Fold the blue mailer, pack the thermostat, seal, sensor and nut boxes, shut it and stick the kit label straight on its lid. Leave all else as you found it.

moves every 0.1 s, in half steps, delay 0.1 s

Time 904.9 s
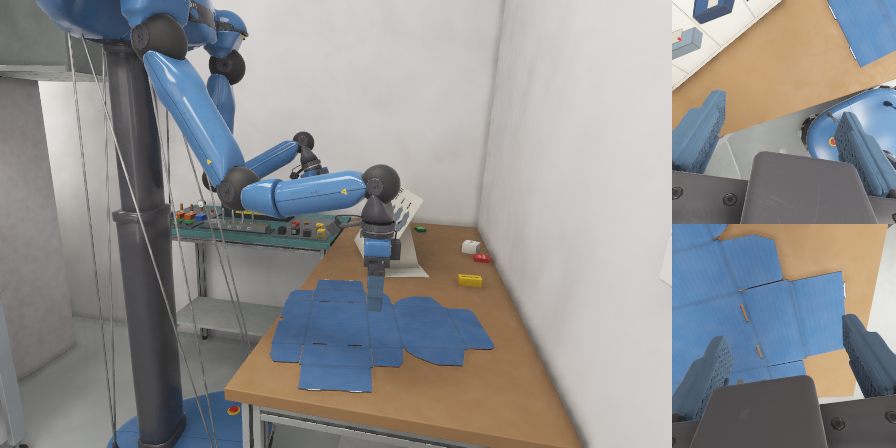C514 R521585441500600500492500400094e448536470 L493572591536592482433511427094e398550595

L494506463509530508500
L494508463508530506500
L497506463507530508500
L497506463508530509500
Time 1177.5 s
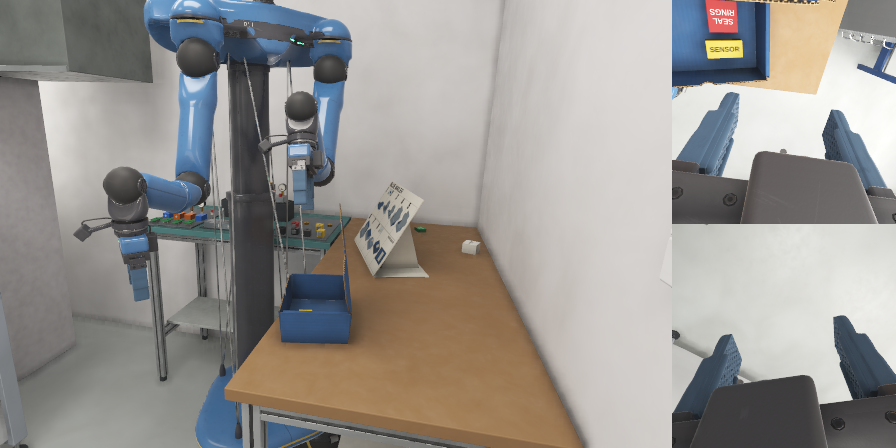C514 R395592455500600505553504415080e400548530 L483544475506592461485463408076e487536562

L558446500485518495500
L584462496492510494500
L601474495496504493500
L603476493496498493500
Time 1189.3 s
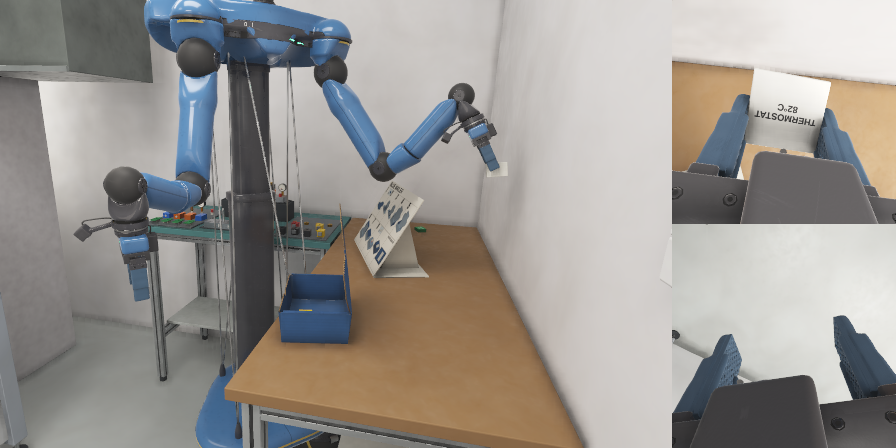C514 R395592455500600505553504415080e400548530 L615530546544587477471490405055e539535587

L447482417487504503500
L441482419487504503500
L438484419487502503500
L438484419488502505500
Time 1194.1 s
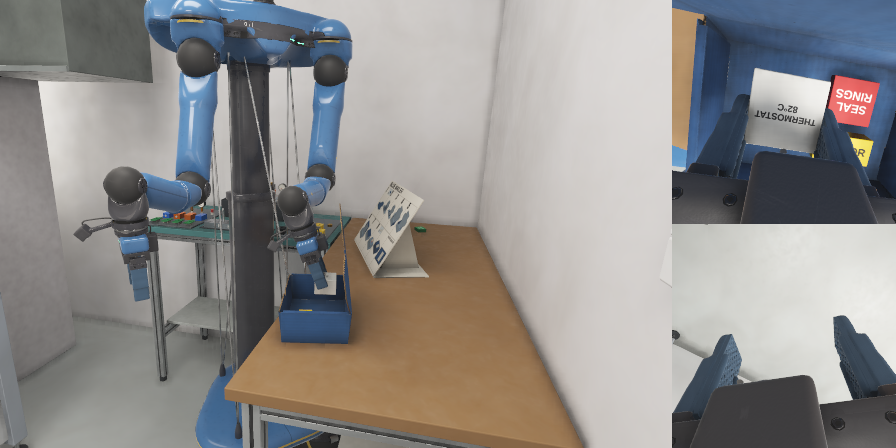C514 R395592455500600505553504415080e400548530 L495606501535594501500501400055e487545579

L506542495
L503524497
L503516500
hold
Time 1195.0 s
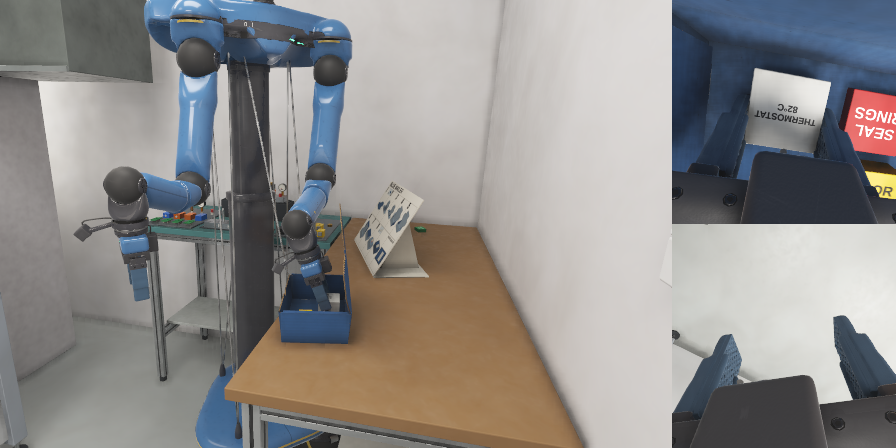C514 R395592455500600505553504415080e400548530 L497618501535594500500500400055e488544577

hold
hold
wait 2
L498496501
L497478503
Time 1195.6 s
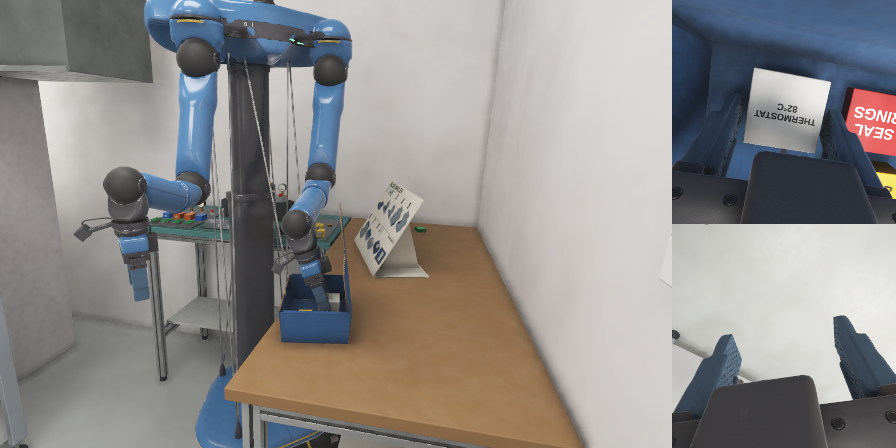C514 R395592455500600505553504415080e400548530 L497618501535594501500500400068e488544577

L494458502
L489432499
L482412497497500500500
L474406491494500502500
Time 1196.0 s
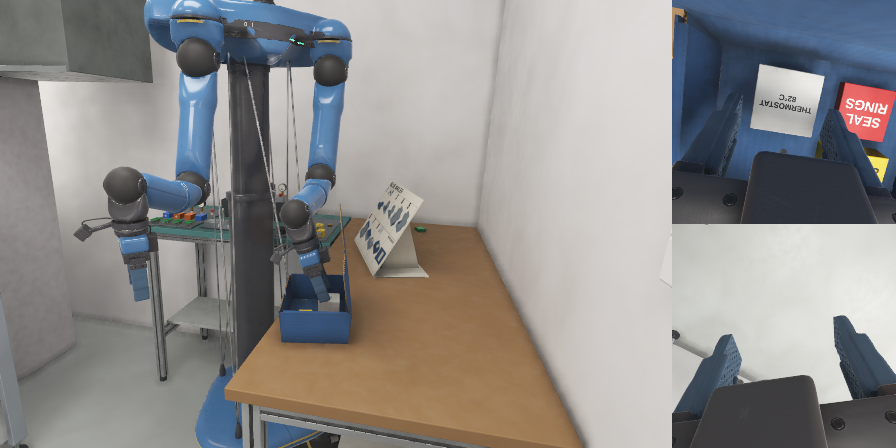C514 R395592455500600505553504415080e400548530 L495609501535594500500500400068e488545579

L467410486491498505500
L460412481488500508500
L456414477486502512500
L460410469485502513500
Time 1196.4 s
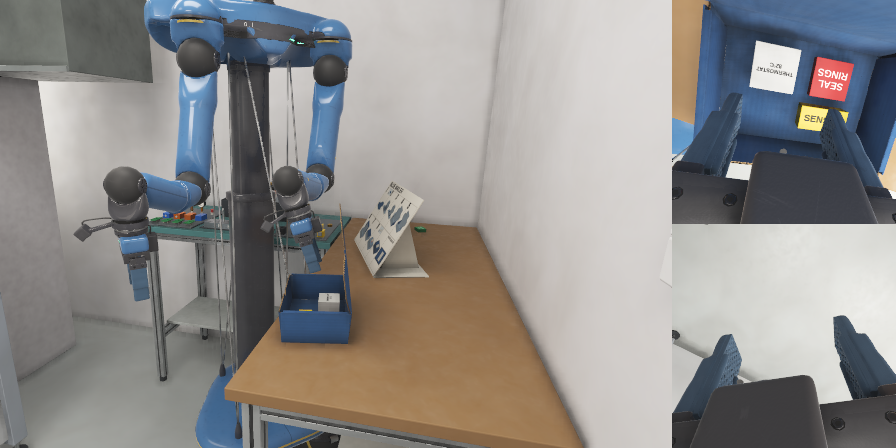C514 R395592455500600505553504415080e400548530 L488589498532595493500493400068e486545579

L467406462482504513500
L479406457481508514500
L491406455479510515500
L502406459481512514500
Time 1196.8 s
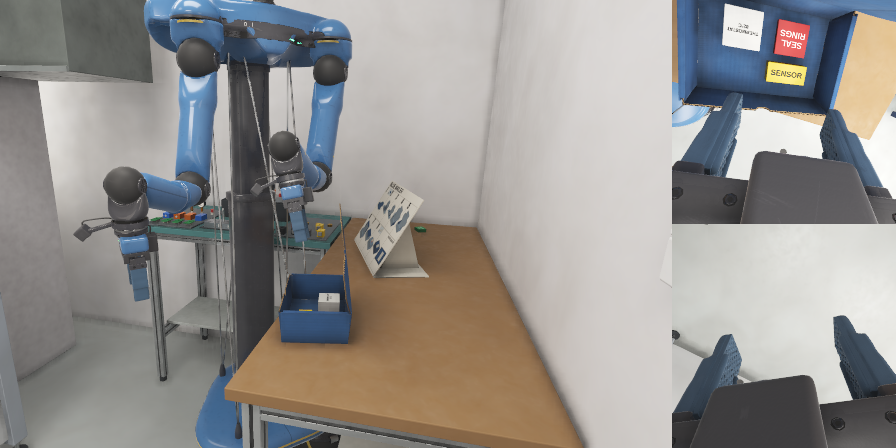C514 R395592455500600505553504415080e400548530 L481568490521596479498479402068e485543574

L509406461482516513500
L516406463481518511500
L528412468480518507500
L552428471484516500500
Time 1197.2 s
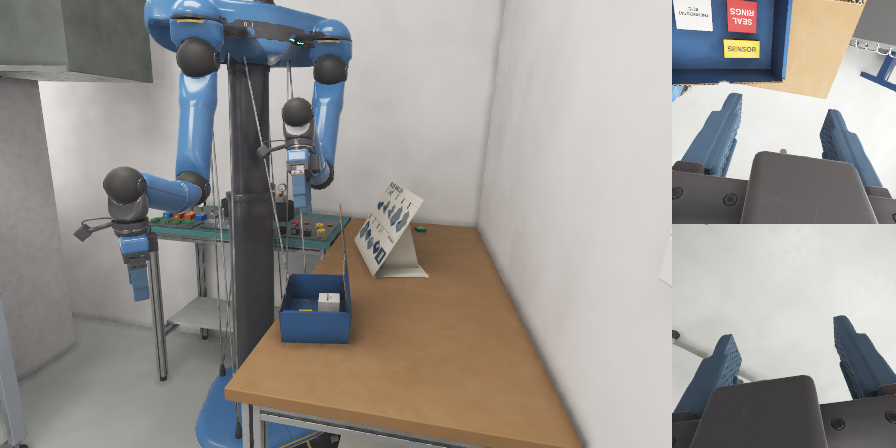C514 R395592455500600505553504415080e400548530 L482547481508593464490464407068e487539567

L574446476489512496500
L589464484492508494500
L595476494495504491500
L598482503498502491500
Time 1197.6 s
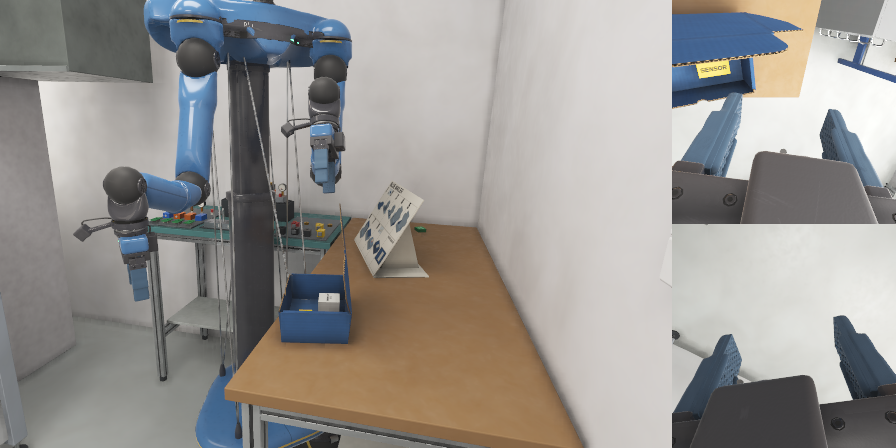C514 R395592455500600505553504415080e400548530 L497535476505589454480456412068e493536562

L600484509498500491500
L601486513498498491500
L602486518498496491500
L600488524499496490500
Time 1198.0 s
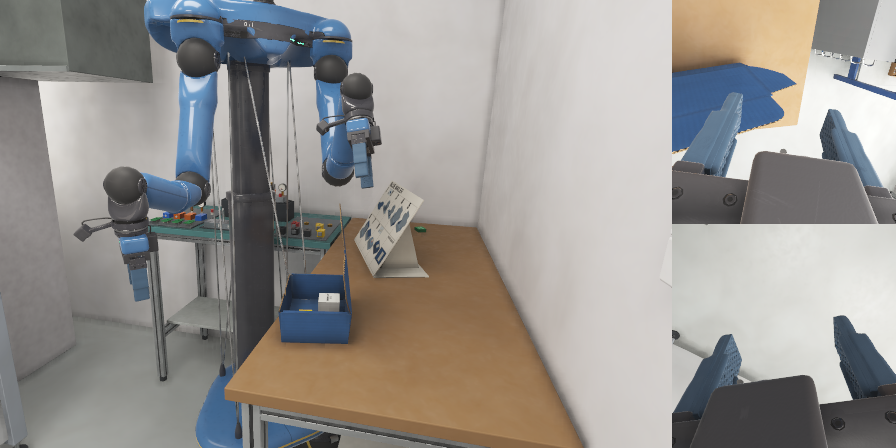C514 R395592455500600505553504415080e400548530 L519531478510587453477456413068e502536561

L600490530502498490500
L599492536502496490500
L591494535502496490500
L556498523502498493500
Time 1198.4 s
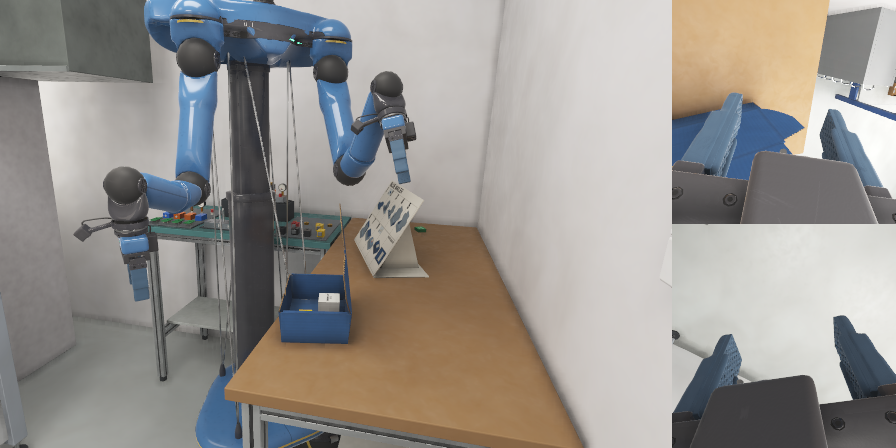C514 R395592455500600505553504415080e400548530 L542529484518587453476458413068e511535563

hold
hold
hold
hold
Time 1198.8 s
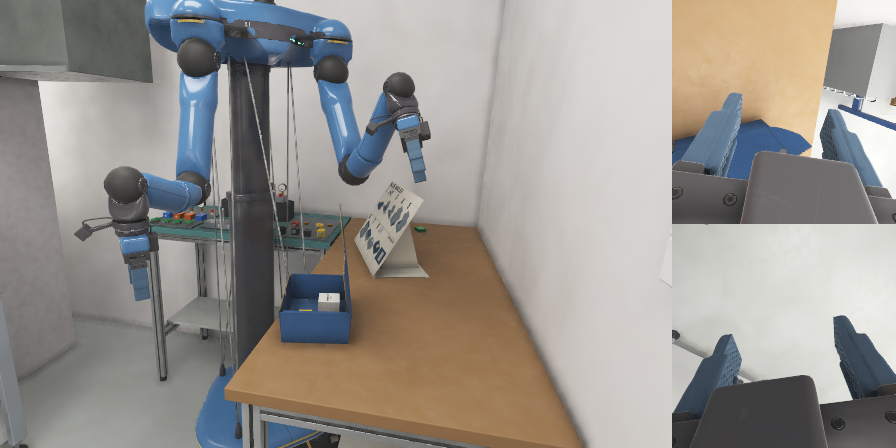C514 R395591455500600505553504415080e400548530 L549529487520586454475459412068e514535564

hold
hold
hold
L538496520502498496500
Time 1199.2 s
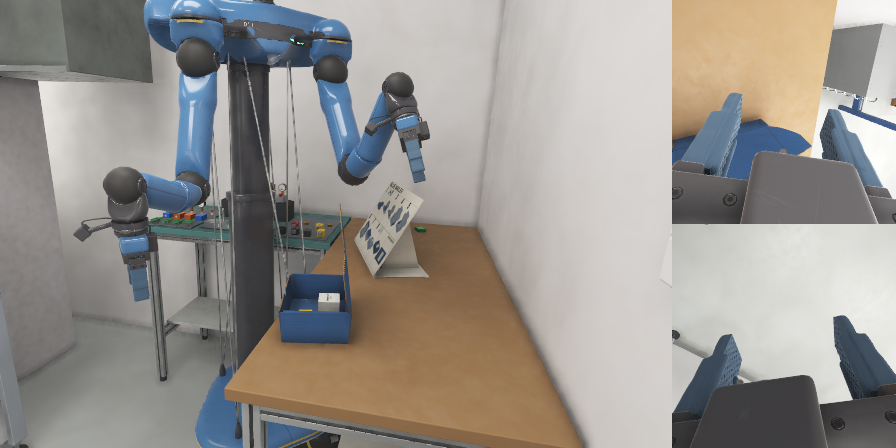C514 R395592455500600505553504415080e400548530 L549529486521586454475459412068e514535564

L576494540505496493500
L590496549506496492500
L590500555505498490500
L589500558505498490500
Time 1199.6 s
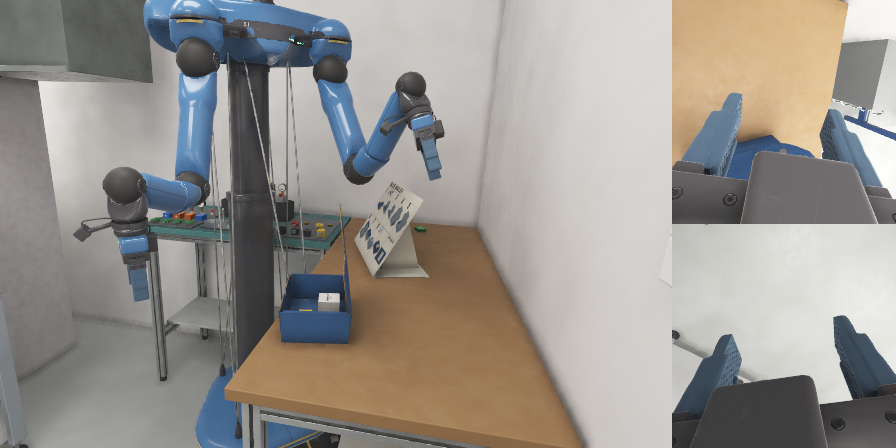C514 R395592455500600505553504415080e400548530 L562528493525587457476463410068e519535566

L585498559506496492500
L579500564508496491500
L574504571508496491500
L570506572508496493500
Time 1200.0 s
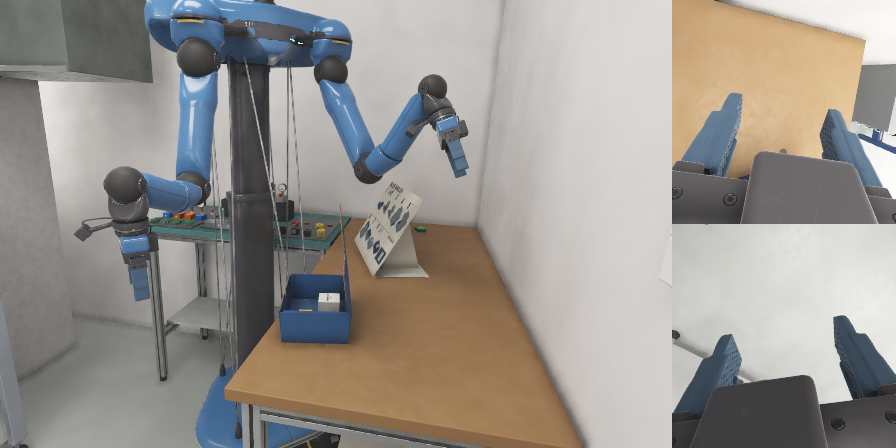C514 R395591455500600505553504415080e400548530 L581528507532587462475469408068e527535571

L568506573508496493500
L568506576509496492500
L566504580510496494500
L564504580509496495500
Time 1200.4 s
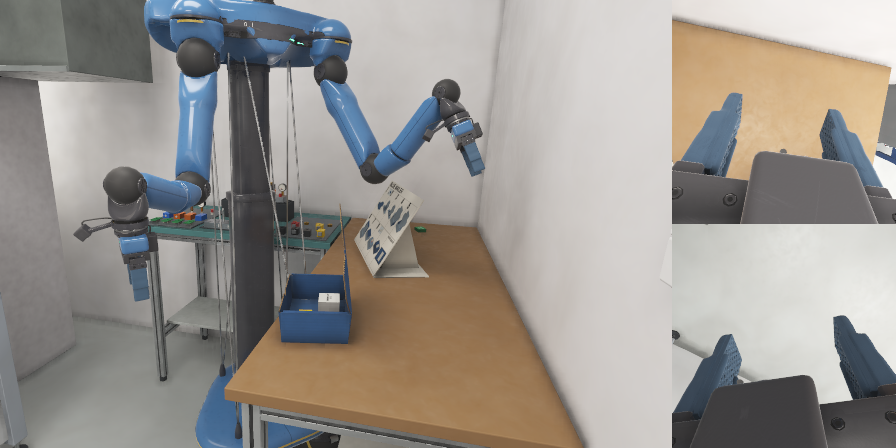C514 R395592455500600505553504415080e400548530 L597530523537587468476475406068e532535578

L561504580509496495500
L556506584509496495500
L550506589510494497500
L544506594510494497500
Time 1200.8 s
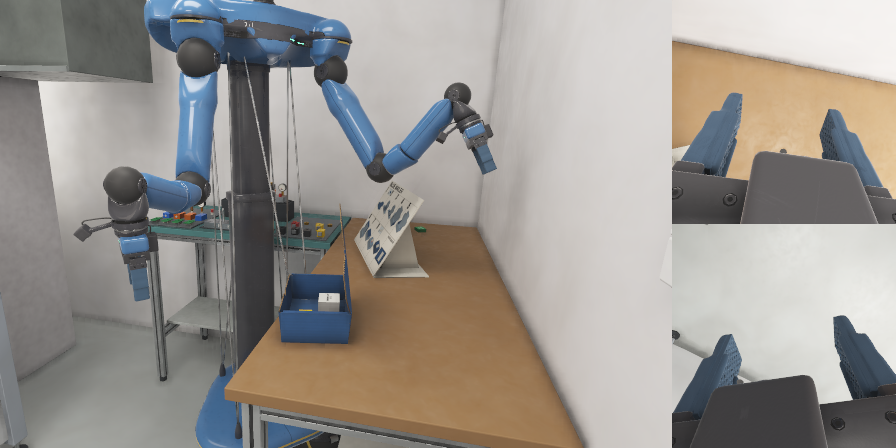C514 R395592455500600505553504415080e400548530 L611531541541587474478482404068e537535585

L541504594510496497500
L540502595510496497500
L537502595510496499500
L531504592510496499500
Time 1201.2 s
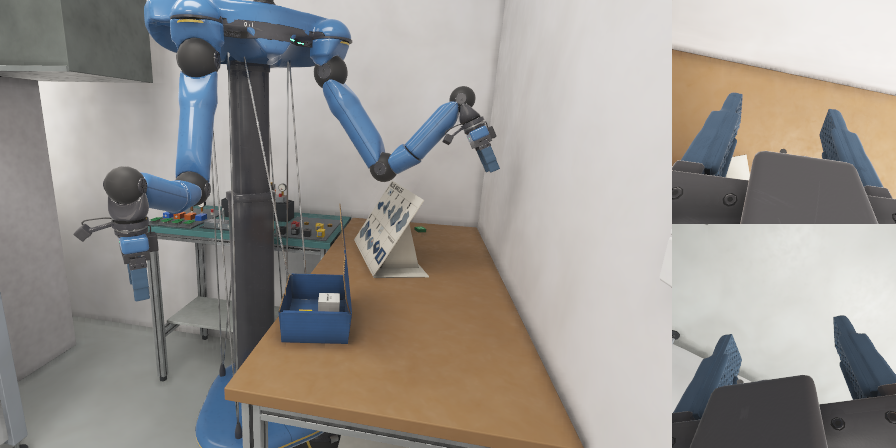C514 R395592455500600505553504415080e400548530 L620532562544588483481490402068e541535593

L527508590510496499500
L524508595510496499500
L521506601510496499500
L512508603510496502500
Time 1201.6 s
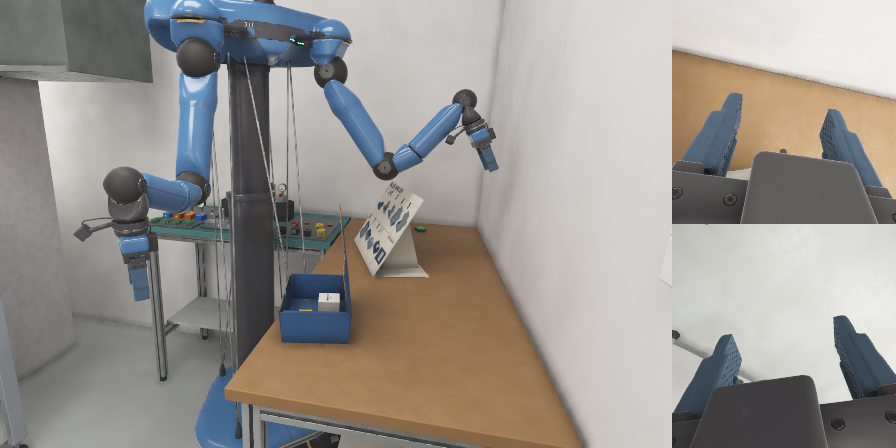C514 R395592455500600505553504415080e400548530 L627533583544589490483497401068e543535601

L507510603510496502500
L501510602510496502500
L495510602510496502500
L494510603508496503500
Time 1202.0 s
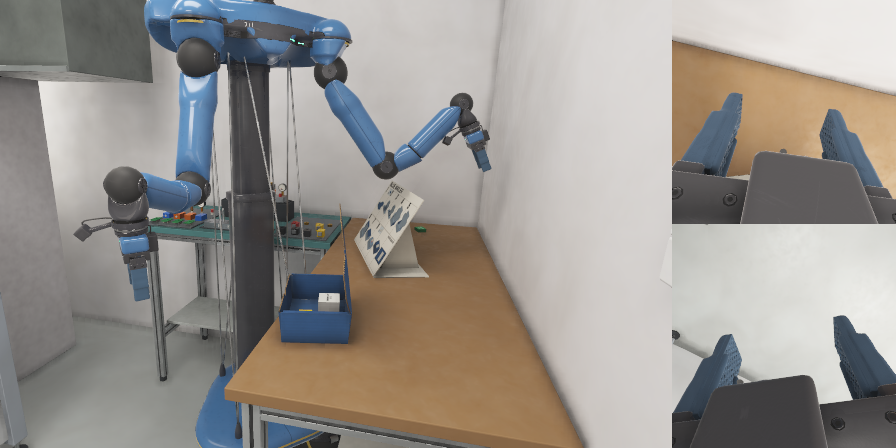C514 R395591455500600505553504415080e400548530 L629536605543590498486504401068e544536609

L494510597508496503500
L497510579507496502500
L496508556505496503500
L498504528
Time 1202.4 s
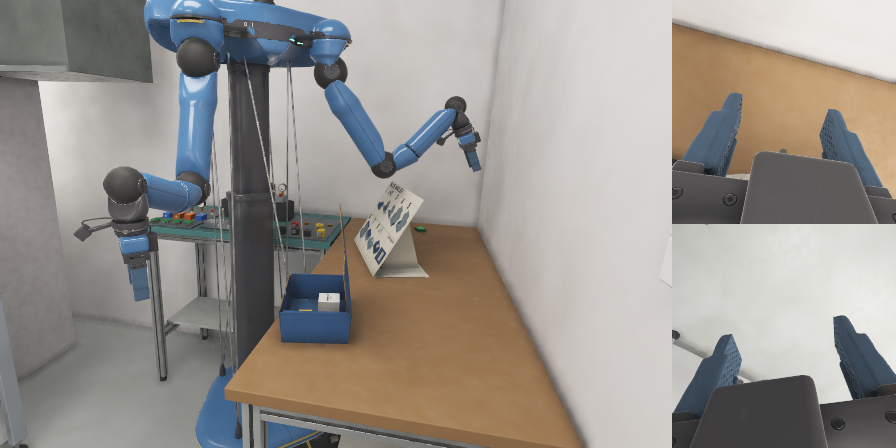C514 R395591455500600505553504415080e400548530 L628538626541591504488509401068e543536617

L501500507
L500498500
hold
B500500501
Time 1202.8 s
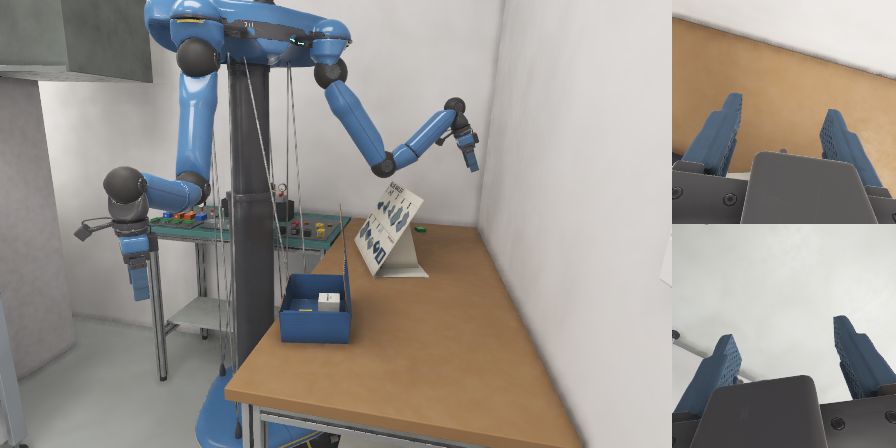C514 R395592455500600505553504415080e400548530 L628539630540591505489510401068e543536618

B500500508
B500500521
B500500536
B500500548
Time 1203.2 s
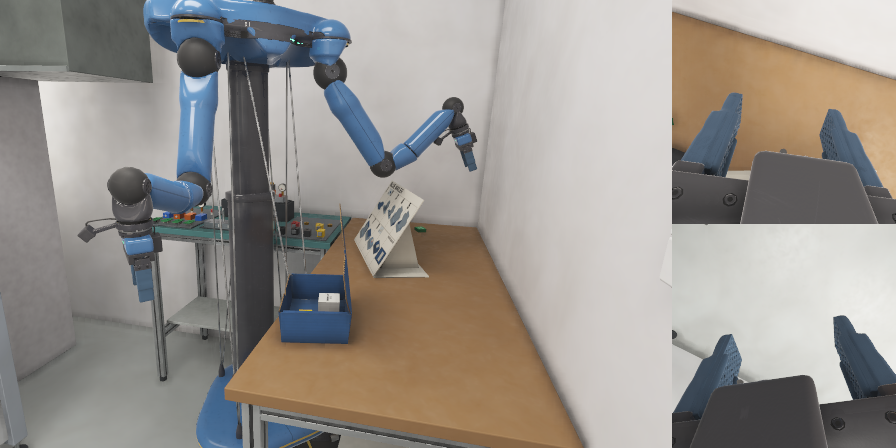C514 R399592453500600505555504417080e402548529 L626538635540591507492511401068e542536621

B500500558
B500500566
B500500570
B500500569
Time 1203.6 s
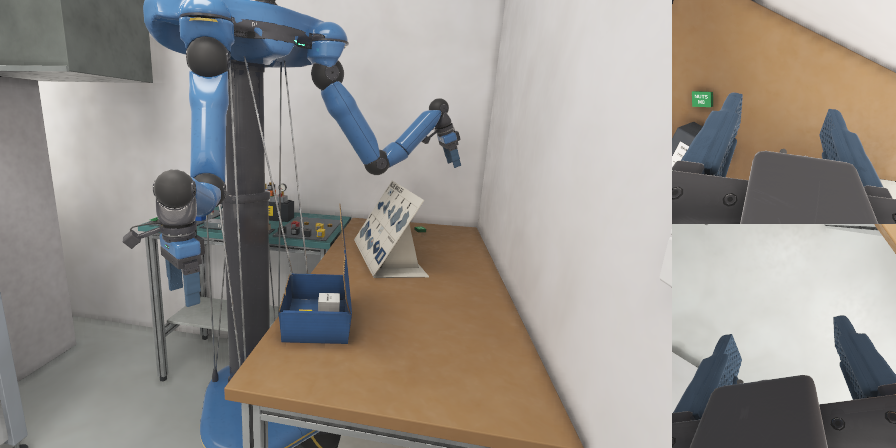C514 R425592449499600505569504427080e415548524 L618539668538591514510511401068e537536639

B500500566
B500500559
B500500549
B500500536
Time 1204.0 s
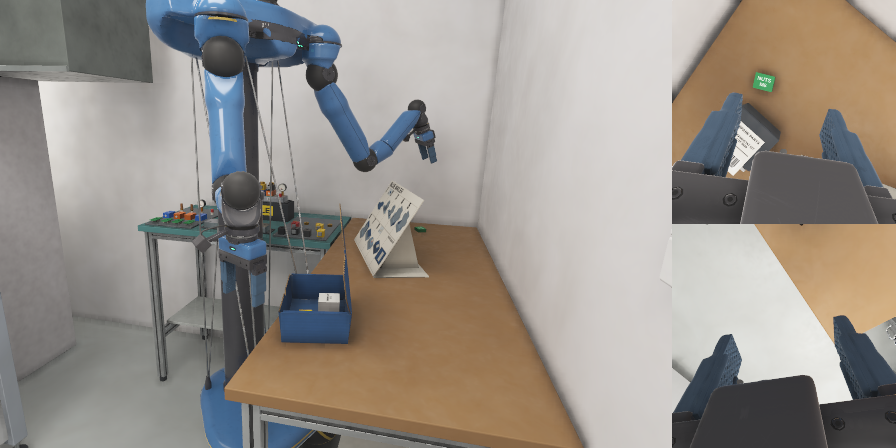C514 R456591450498600505582504443080e430548521 L600539703535591521529510405068e527536659

B500500522
hold
hold
hold
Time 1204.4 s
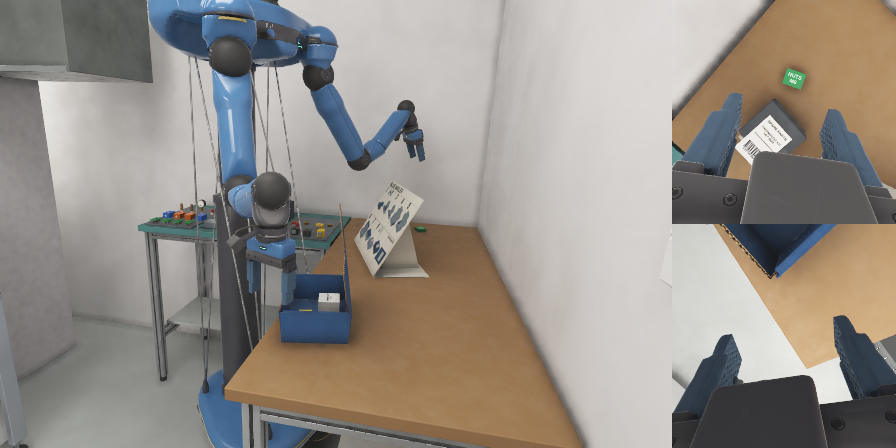C514 R467591452498600505586504449080e436548521 L592539715533591523536510407068e522536665

hold
hold
hold
L501512502497506503500
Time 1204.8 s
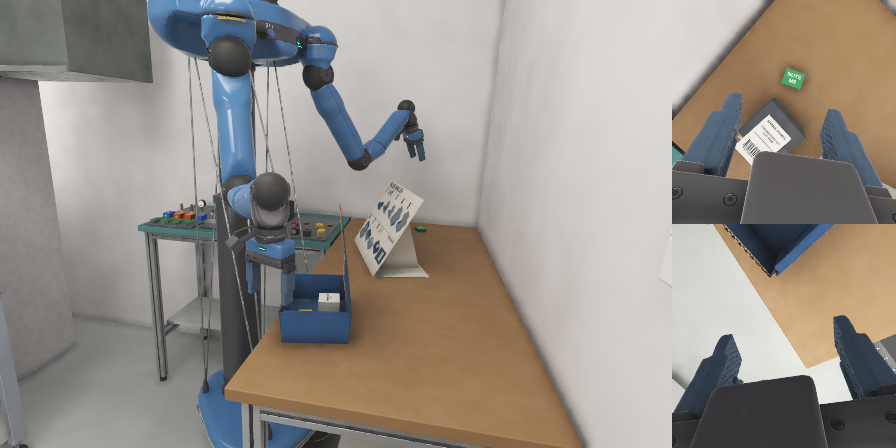C514 R467592452498600505586504449080e436548521 L592538714533591523536510407068e523536665

L503524500494512508500
L504540499492518512500
L506554498489522515500
L503566495486520517500
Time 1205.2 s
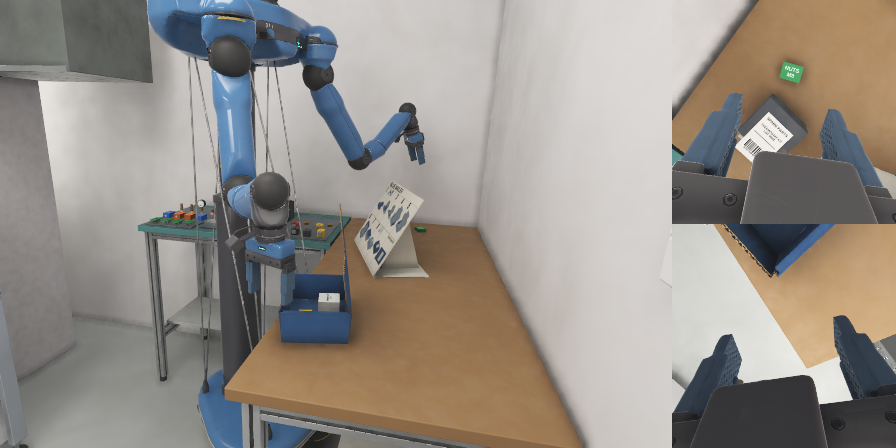C514 R466592452498600505586504449080e436548521 L593544714530594517528509404068e523535666

L501574492484518519500
L502580493484512519500
L502582496487504519500
L503584500490500516500
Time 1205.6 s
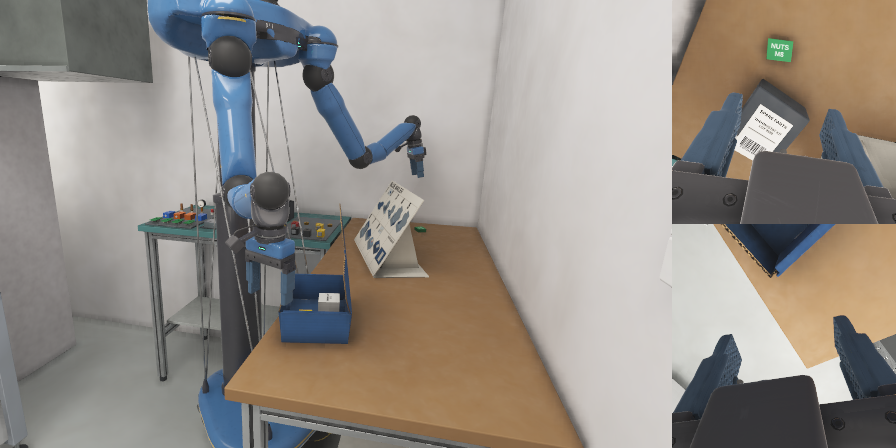C514 R467591452498600505586504449080e436548521 L594560713518598503514500401068e524534668

L505584506493500514500
L505582506499500511500
L507578505502500509500
L506564500504500507500
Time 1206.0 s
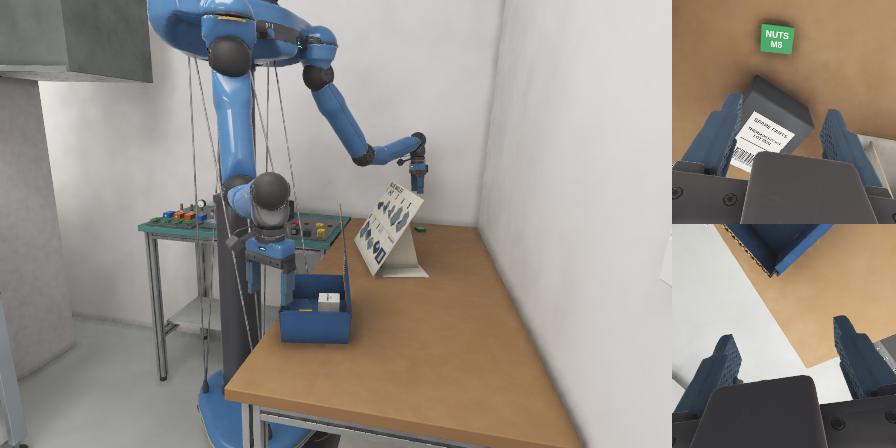C514 R467592452498600505586504449080e436548521 L595579714506600497514497401068e527532669

L503546500505500506500
L500524500
hold
L500498500
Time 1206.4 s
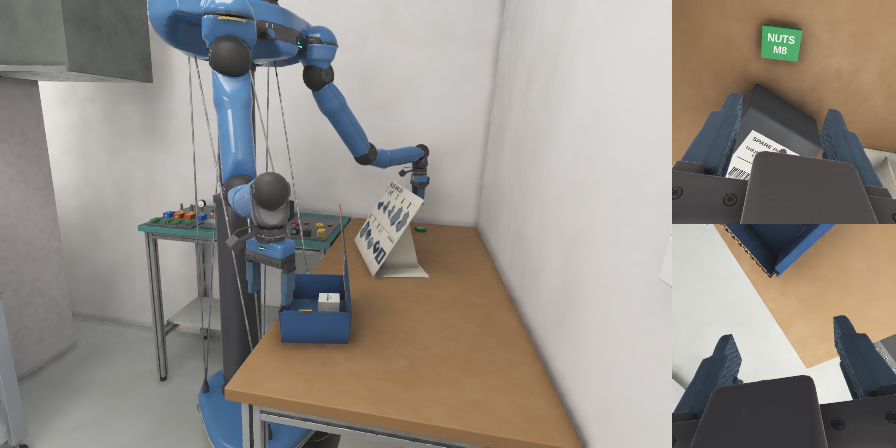C514 R467592452498600505586504449080e436548521 L595590714501600500514500401068e529531669

hold
hold
hold
L507510505502498499500
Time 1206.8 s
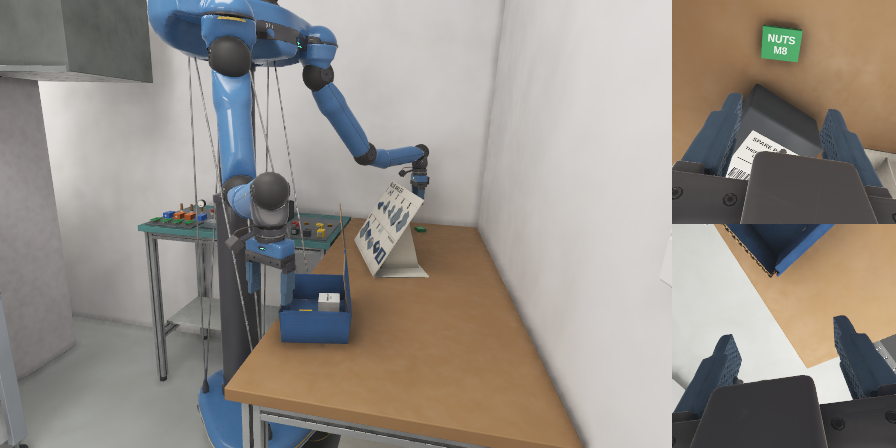C514 R466591452498600505586504449080e436548521 L595590714501600500514500401068e529531669

L514524507500496497500
L519538510500494497500
L520550514500494494500
L520556511502496490500
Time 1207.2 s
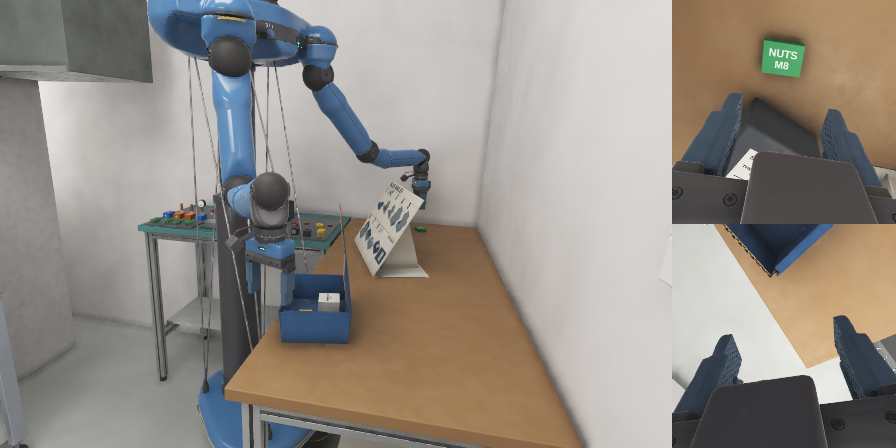C514 R466592452498600505586504449080e436548521 L599597716503600500518500402068e531528670

L517560507502496490500
L513560502502496490500
L507558499502496487500
L507560499504498483500
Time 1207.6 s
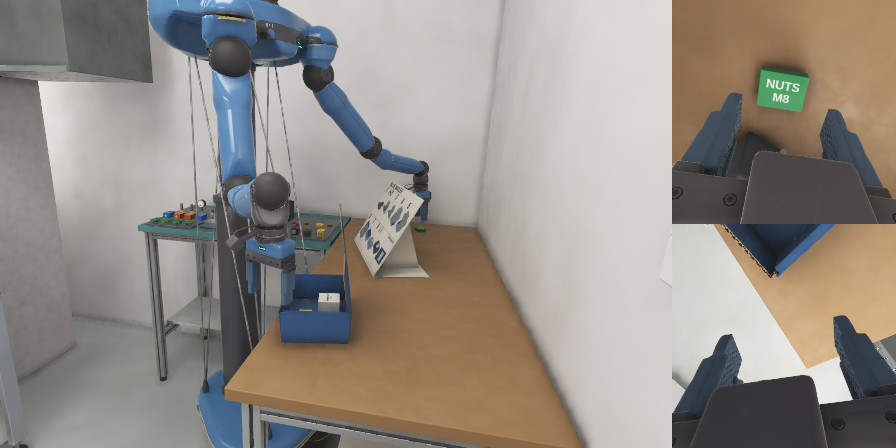C514 R467591452498600505586504449080e436548521 L602610717510599502520499402068e534525673

L507558499504500483500
L508546501504500483500
L504532502504500486500
L500516500
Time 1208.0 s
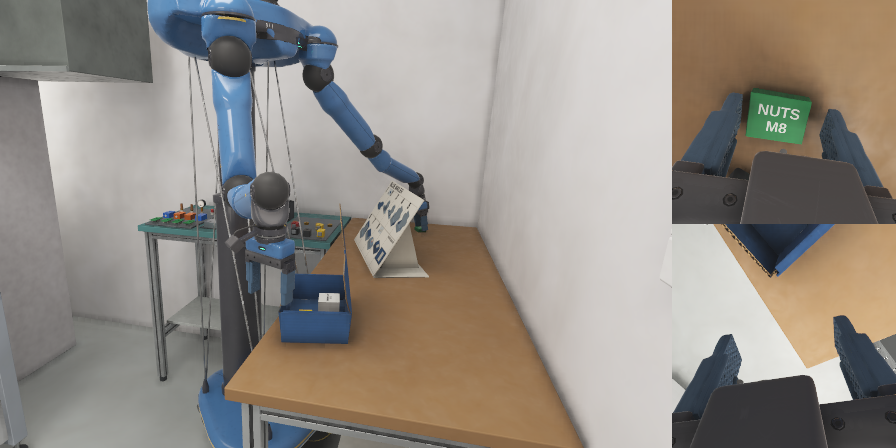C514 R467592452498600505586504449080e436548521 L604621717522597504521500402068e535523674

hold
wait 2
L500500500500500500495
hold
hold
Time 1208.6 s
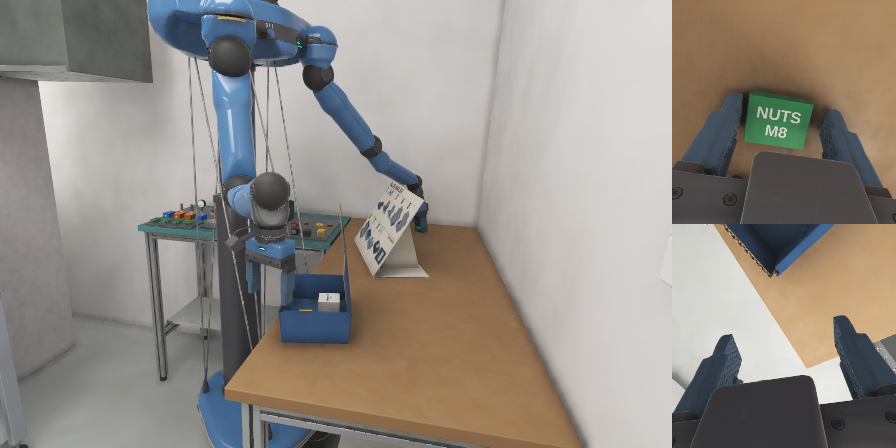C514 R467592452498600505586504449080e436548521 L604623717524597505521500402068e534524674

hold
hold
L500498500500500500495
hold
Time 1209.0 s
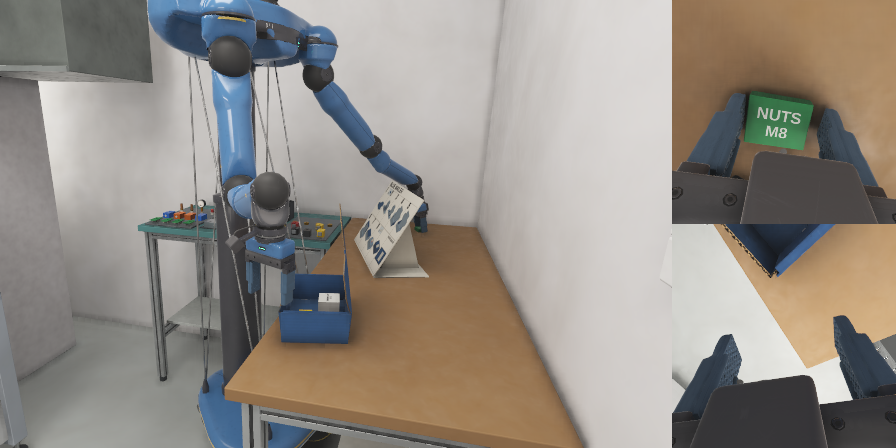C514 R467592452498600505586504449080e436548521 L604623717524597505521500402058e534524674

L500500500500500500495
hold
L500500500500500500495
hold
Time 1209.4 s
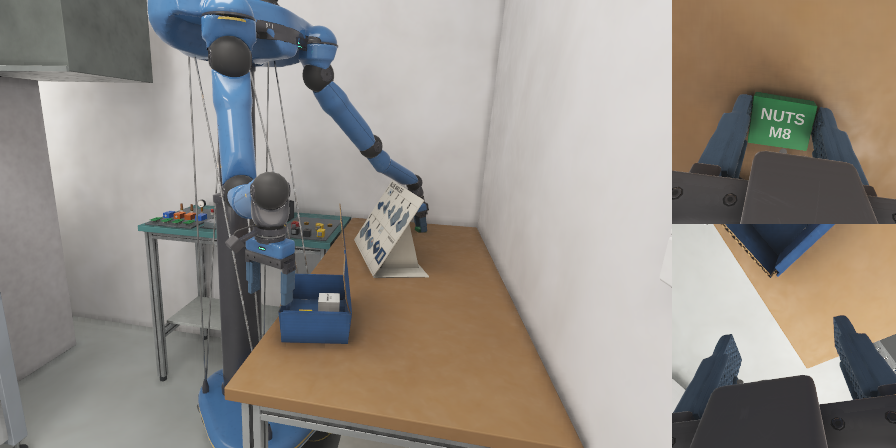C514 R467592452498600505586504449080e436548521 L604623717524597505521500402050e534523674

L500500500500500500495
hold
hold
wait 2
L499478498498502507500
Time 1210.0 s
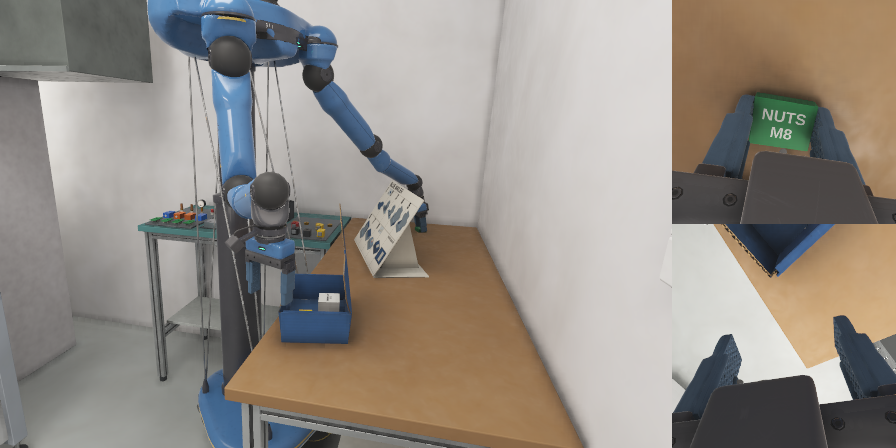C514 R467592452498600505586504449080e436548521 L604623717524597505521500402049e535523674

L499454498498502513500
L496428498496500517500
L489410499496498520500
L480404499496500517500
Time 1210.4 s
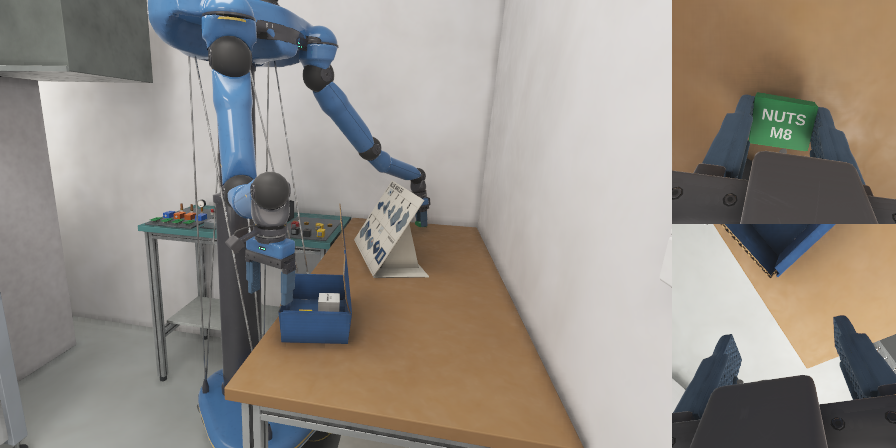C514 R467591452498600505586504449080e436548521 L604613716516599503520500402049e533526672

L475404495496502514500
L478404496498500510500
L487402498
L495400497503500497500
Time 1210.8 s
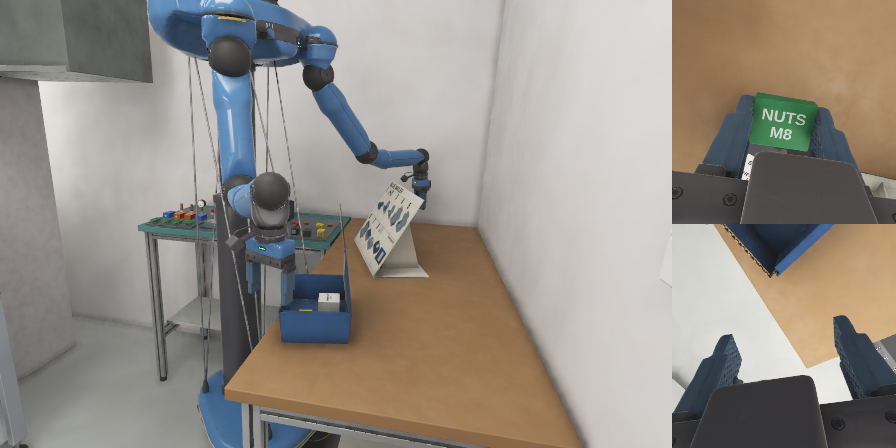C514 R467592452498600505586504449080e436548521 L599592716506600501520500402049e530530669

L499398493508500491500
L503402482509500489500
L505404469511500488500
L506408464511500485500
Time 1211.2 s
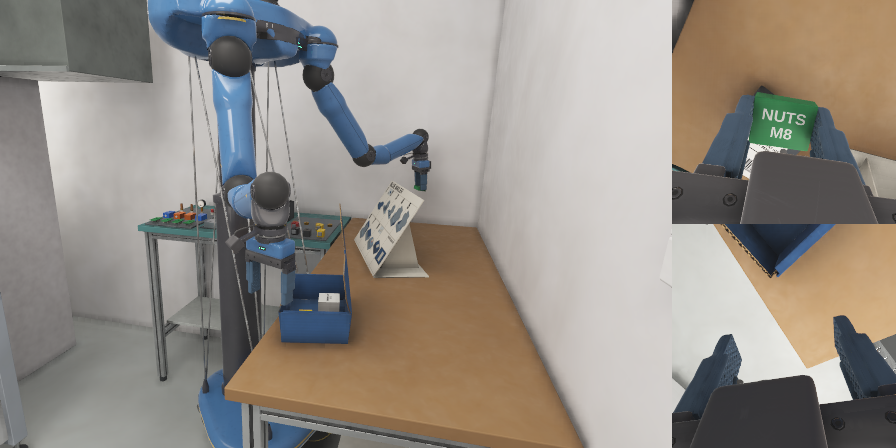C514 R467591452498600505586504449080e436548521 L599570714512599506521503402049e527532667

L507414459510502484500
L518422450507504483500
L529432438507506483500
L537446426505508485500
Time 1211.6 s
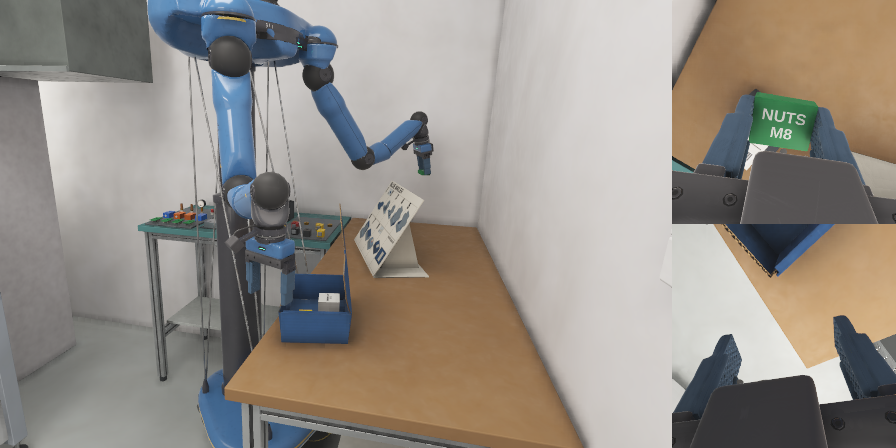C514 R466592452498600505586504449080e436548521 L601551704524596513520508402049e527535662

L540458421501510486500
L542468417500510487500
L539474414501512489500
L532476409499512490500
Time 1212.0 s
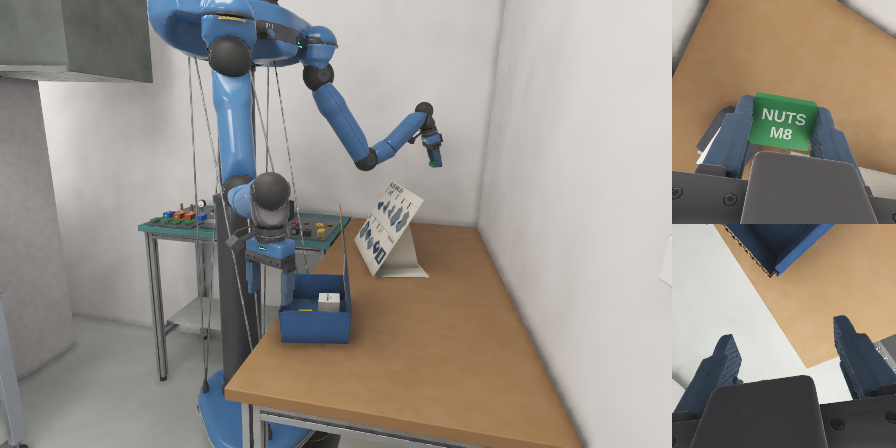C514 R467592452498600505586504449080e436548521 L609541687535593514515509401049e529535655

L527474406498512491500
L523476404498514494500
L520480404498514494500
L518482405496514495500
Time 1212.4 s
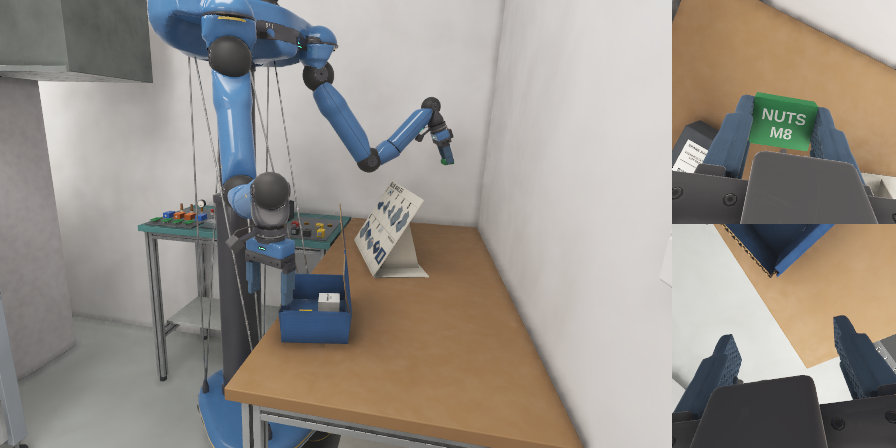C514 R467591452498600505586504449080e436548521 L615536666542590509506508400049e532535647

L516486405496514495500
L513488402496514495500
L508490398496514498500
L502494398496516498500
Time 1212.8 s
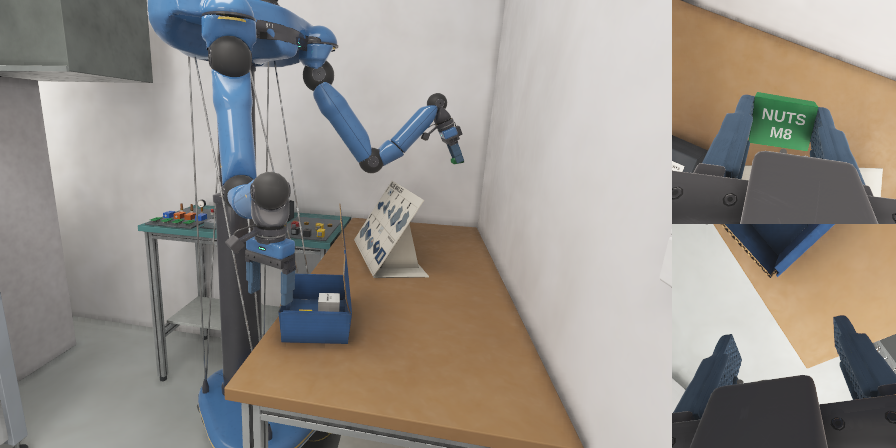C514 R467592452498600505586504449080e436548521 L619533645545589503496505400049e533535639

L498500399496516498500
L493496400496514498500
L492492399496514498500
L486492398496516498500
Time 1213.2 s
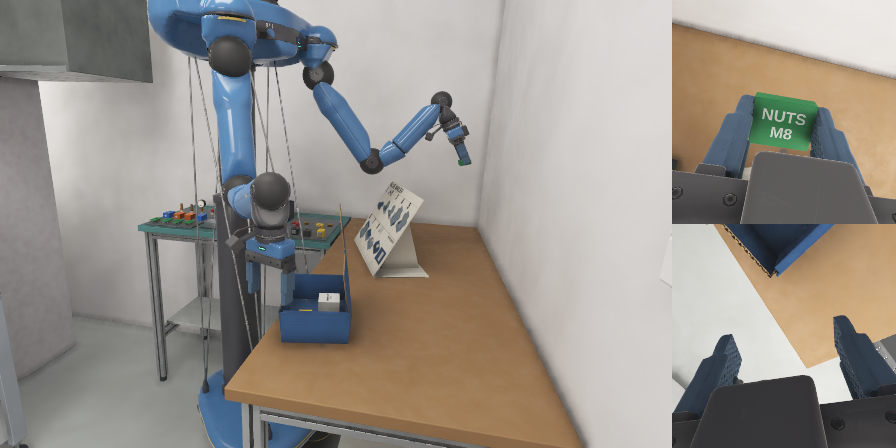C514 R467592452498600505586504449080e436548521 L619532622546589495484503401049e533535631

L482496402497516500500
L480500422496512501500
L484500448496508501500
L491500474
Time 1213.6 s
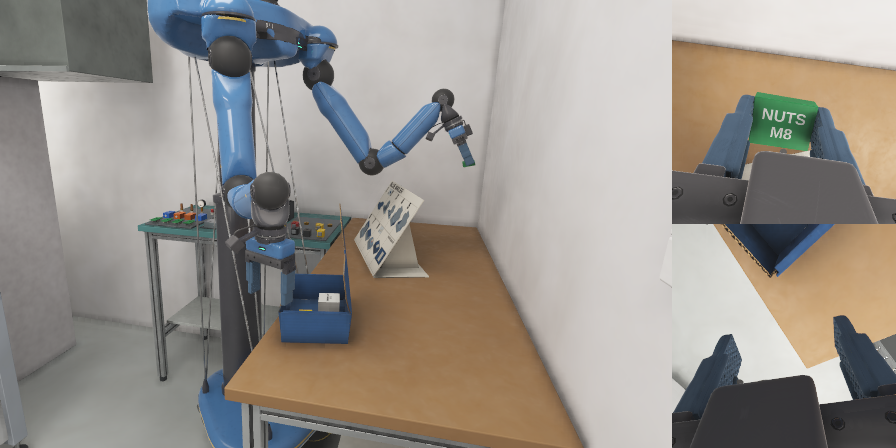C514 R467592452498600505586504449080e436548521 L615531601546588488474501403049e532534623

L498500494500502500500
hold
hold
hold
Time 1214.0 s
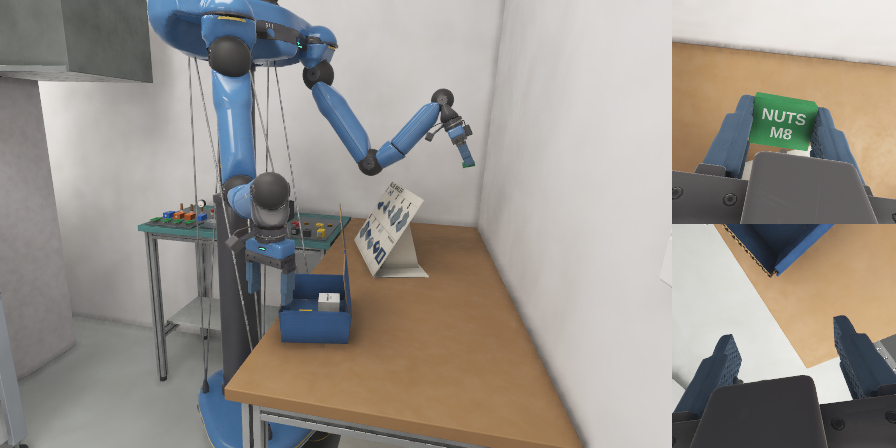C514 R467592452498600505586504449080e436548521 L614531598545588487472500404049e532535622

hold
B500499501
B499496502
B497493504
